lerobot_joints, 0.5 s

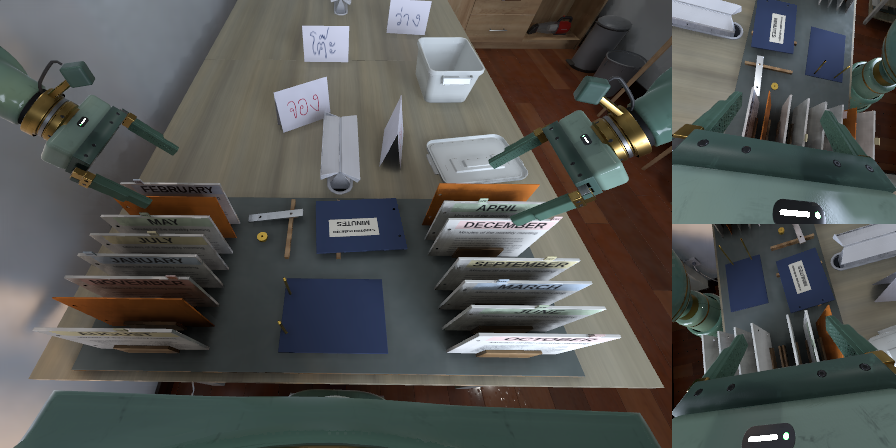R joints 93 72 -90 105 -78 78 91, 450 -266 1005, 0 64 -77, 100 0 1, 110. L joints 94 73 -91 96 -78 85 80, 464 314 1005, 0 -64 -77, -100 0 -1, 110. Torso joints 318. Base. Head 2 56. Camera 144 2 1342, 56 2 -83, 3 -100 0
{"right_j1.pos": 93.2, "right_j2.pos": 72.3, "right_j3.pos": -90.4, "right_j4.pos": 104.9, "right_j5.pos": -78.4, "right_j6.pos": 77.9, "right_j7.pos": 91.0, "right_grip.pos": 100, "left_j1.pos": 93.9, "left_j2.pos": 73.0, "left_j3.pos": -90.9, "left_j4.pos": 95.8, "left_j5.pos": -78.0, "left_j6.pos": 85.3, "left_j7.pos": 79.7, "left_grip.pos": 100, "t1.pos": 318.5, "forward.pos": 0.0, "left.pos": 0.0, "turn_left.pos": 0.0, "pan.pos": 1.9, "tilt.pos": 56.1}

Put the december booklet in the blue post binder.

{"right_j1.pos": 93.2, "right_j2.pos": 72.3, "right_j3.pos": -90.4, "right_j4.pos": 104.8, "right_j5.pos": -78.4, "right_j6.pos": 78.0, "right_j7.pos": 91.0, "right_grip.pos": 60, "left_j1.pos": 93.8, "left_j2.pos": 73.0, "left_j3.pos": -90.9, "left_j4.pos": 95.6, "left_j5.pos": -78.0, "left_j6.pos": 85.4, "left_j7.pos": 79.7, "left_grip.pos": 41, "t1.pos": 318.5, "forward.pos": 0.0, "left.pos": 0.1, "turn_left.pos": 0.0, "pan.pos": 1.9, "tilt.pos": 56.1}
